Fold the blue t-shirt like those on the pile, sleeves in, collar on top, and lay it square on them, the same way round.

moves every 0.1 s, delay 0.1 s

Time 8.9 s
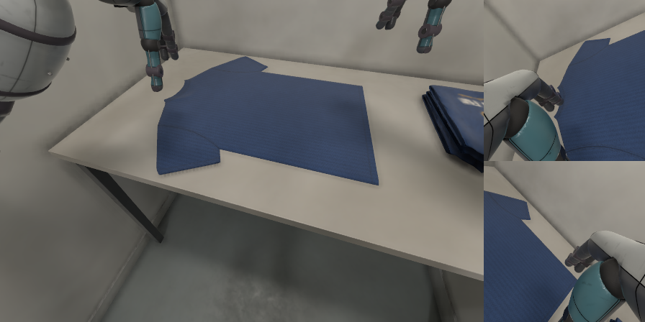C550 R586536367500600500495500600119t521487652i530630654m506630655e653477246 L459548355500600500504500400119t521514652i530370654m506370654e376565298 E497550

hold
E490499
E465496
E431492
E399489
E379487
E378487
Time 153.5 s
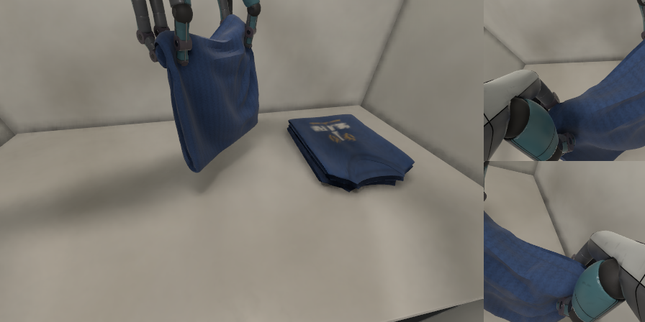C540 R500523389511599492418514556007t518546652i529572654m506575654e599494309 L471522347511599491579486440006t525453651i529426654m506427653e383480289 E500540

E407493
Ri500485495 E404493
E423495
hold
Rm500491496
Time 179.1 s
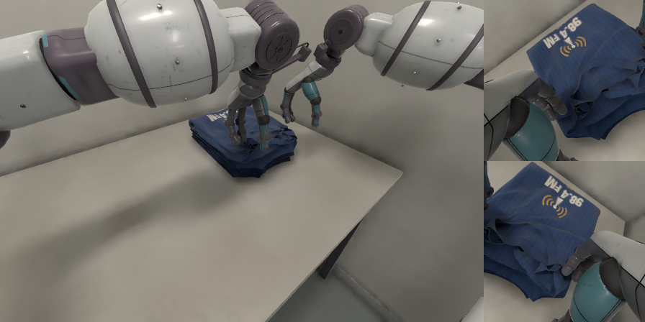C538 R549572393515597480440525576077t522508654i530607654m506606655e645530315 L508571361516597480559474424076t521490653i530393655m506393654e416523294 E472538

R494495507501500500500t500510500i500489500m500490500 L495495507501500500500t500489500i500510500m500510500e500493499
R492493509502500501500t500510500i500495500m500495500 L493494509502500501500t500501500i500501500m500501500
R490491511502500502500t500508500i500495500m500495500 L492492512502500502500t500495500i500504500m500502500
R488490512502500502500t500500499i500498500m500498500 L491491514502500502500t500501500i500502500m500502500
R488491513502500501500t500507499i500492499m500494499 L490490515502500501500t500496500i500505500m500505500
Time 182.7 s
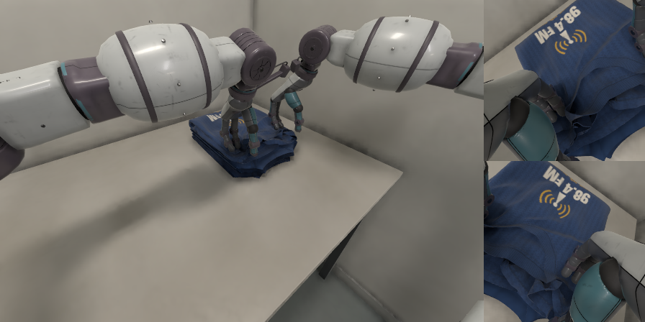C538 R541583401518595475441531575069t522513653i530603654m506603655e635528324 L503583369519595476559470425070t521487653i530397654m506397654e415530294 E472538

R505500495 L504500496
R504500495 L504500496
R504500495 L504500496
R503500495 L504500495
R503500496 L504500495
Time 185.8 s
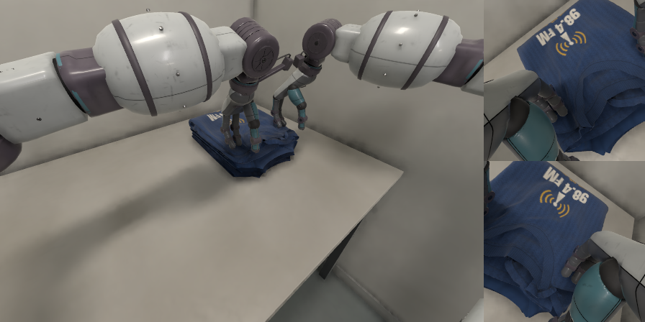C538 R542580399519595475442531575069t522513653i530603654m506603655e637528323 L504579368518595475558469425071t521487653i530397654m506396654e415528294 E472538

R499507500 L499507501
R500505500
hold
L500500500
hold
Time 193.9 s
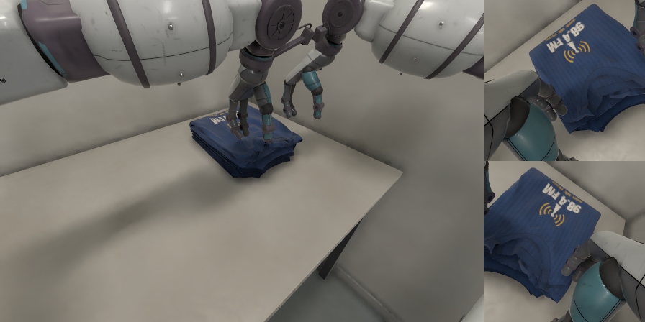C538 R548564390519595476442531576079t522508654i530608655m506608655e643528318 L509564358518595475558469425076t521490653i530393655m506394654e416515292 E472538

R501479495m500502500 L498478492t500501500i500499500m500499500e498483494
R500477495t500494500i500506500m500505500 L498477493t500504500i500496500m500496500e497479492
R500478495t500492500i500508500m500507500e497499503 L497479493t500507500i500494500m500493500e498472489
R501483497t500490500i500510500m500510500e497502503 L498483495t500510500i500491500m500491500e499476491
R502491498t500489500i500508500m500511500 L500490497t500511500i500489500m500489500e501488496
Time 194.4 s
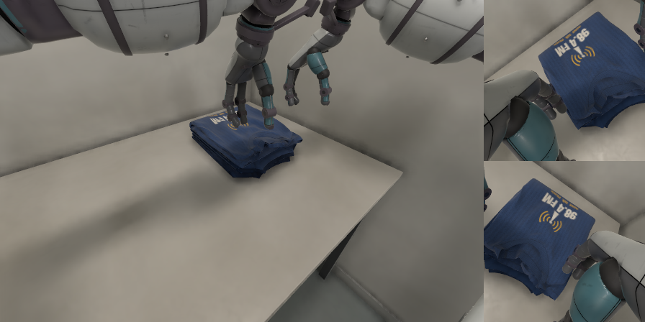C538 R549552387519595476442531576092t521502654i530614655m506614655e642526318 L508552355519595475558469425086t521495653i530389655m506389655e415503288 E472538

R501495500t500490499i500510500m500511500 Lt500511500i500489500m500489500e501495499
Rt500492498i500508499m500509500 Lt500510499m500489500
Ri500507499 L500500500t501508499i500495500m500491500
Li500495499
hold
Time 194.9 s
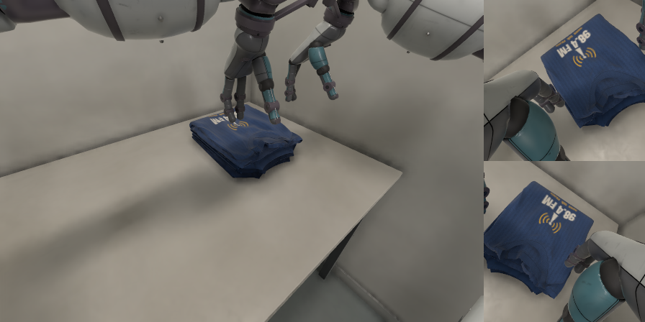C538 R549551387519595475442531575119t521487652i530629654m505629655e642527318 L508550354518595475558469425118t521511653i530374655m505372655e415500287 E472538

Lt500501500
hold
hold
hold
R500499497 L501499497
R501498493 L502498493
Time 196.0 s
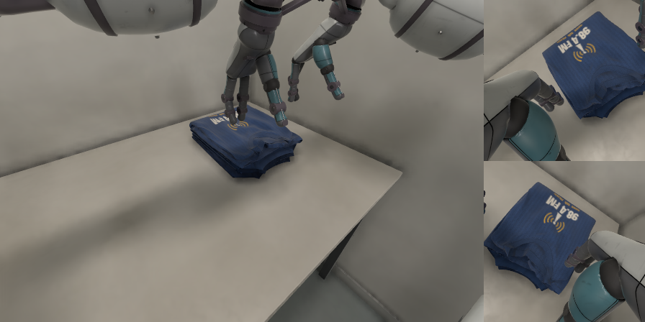C538 R550548380519595476442531576119t521486652i530628654m505630655e644527316 L510548346518595475558469425119t522514652i530370654m505370655e413499285 E472538

R503491477 L505491471e495491493
R503491479 L505491473e496492494
R502492482 L504492477e497493495
R502496487 L502495483e497496497
R502497492e502503498 L501496490e498496498
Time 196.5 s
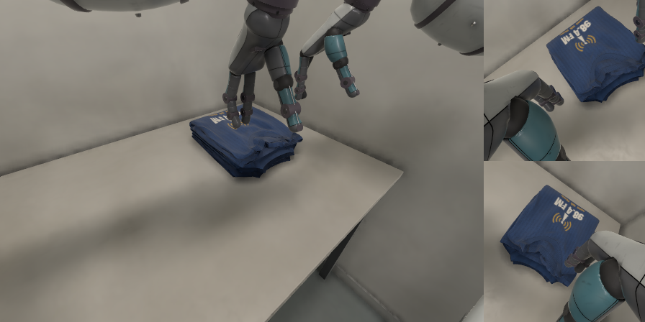C538 R551542369519595476442531576119t521486652i530628654m505630655e647528312 L512543332518595476558469425119t521514652i530370654m505370655e411493282 E472538

R501499496 L501499495
hold
hold
hold
hold
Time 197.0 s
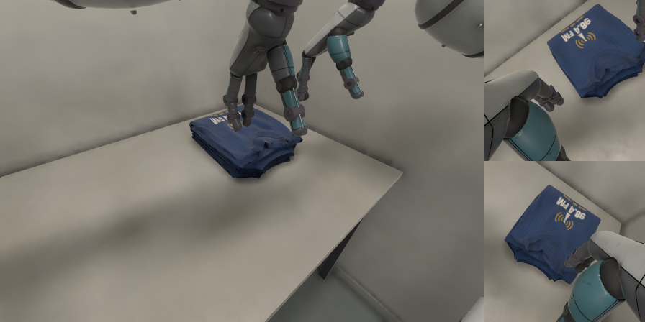C538 R552542367519595475442531576119t521486652i530628654m505630655e648529312 L512542329518595475558469425119t522514652i530370654m505370655e410493281 E472538

hold
hold
hold
hold
hold
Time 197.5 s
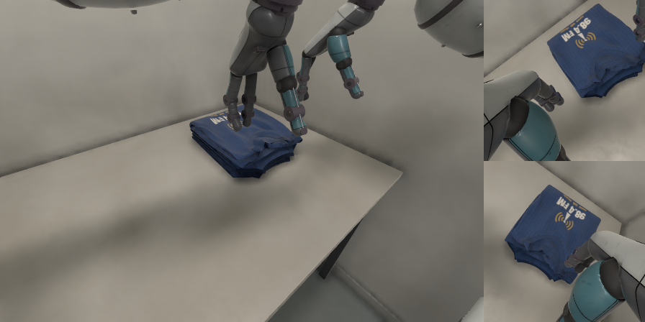C538 R552542367519595475442531575119t521486652i530628654m505630655e648529312 L512542329518595475558469425119t522514652i530370654m505370655e410493281 E472538

hold
hold
hold
hold
hold
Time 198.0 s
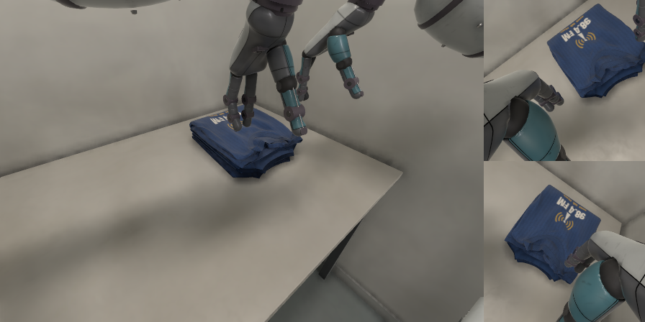C538 R552542367519595475442531575119t521486652i530628654m505630655e648529312 L512542329518595475558469425119t522514652i530370654m505370655e410493281 E472538

done
